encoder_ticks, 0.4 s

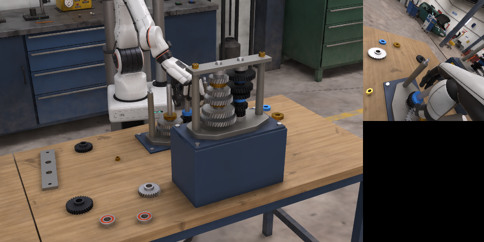R joints -13 -12 133 30 44 -83, 444 202 935, 0 0 -100, 55 83 0, 53, tips 22 29 176, 34 104 178, 8 103 177, -14 58 90, -30 54 81. Torso joints 425. Base. Camera 2159 -73 1676, -90 13 -43, 16 99 -2
1894,1906,3558,2387,2554,1106,53,22,29,176,34,104,178,8,103,177,-14,58,90,-30,54,81,425,0,0,2048

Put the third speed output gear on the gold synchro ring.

1894,1887,3535,2343,2592,1139,53,22,30,176,34,104,178,8,104,177,-14,58,93,-30,55,84,425,0,0,2048
